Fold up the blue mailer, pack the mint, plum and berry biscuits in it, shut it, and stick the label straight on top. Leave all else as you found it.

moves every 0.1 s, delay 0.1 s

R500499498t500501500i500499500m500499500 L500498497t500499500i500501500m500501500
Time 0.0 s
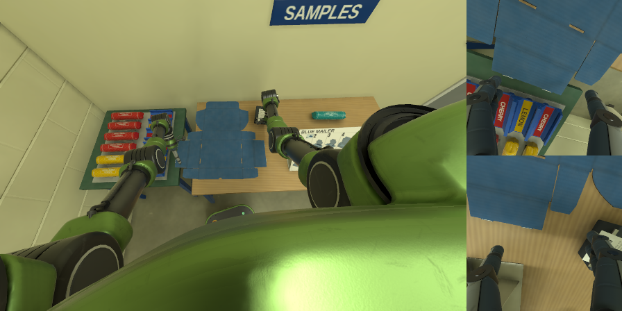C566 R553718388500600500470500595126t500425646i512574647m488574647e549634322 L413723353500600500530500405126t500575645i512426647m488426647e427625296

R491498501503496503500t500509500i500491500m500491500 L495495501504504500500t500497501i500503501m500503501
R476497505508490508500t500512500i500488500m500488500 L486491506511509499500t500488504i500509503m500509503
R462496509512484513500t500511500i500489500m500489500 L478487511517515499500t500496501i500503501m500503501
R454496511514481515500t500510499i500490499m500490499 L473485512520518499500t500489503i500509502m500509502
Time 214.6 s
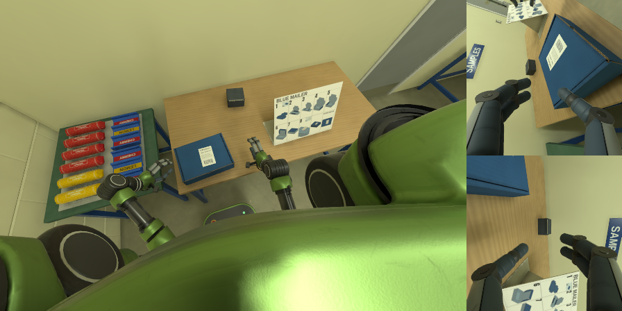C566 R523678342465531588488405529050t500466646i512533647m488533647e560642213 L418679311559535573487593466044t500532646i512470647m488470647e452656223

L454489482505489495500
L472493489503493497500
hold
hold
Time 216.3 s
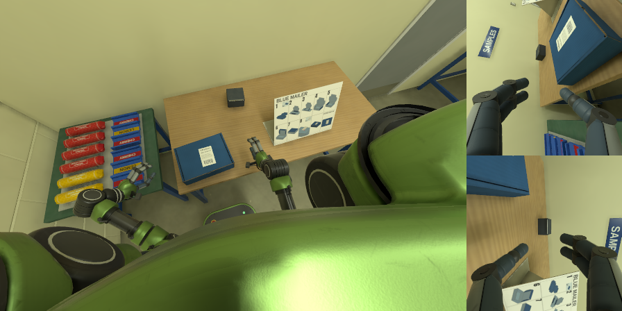C566 R524678342465531588488405529050t500466646i512533647m488533647e560642213 L403675306552527581497595470049t500533646i512468647m488467647e450656226

hold
hold
hold
hold
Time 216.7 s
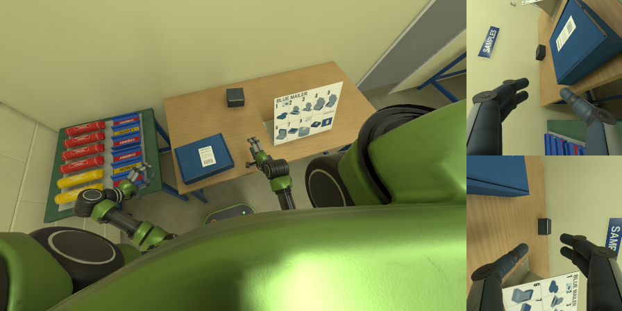C566 R524678342465531588488405529050t500466646i512533647m488533647e560642213 L403675306552527581497595470049t500533646i512468647m488467647e450656226

done
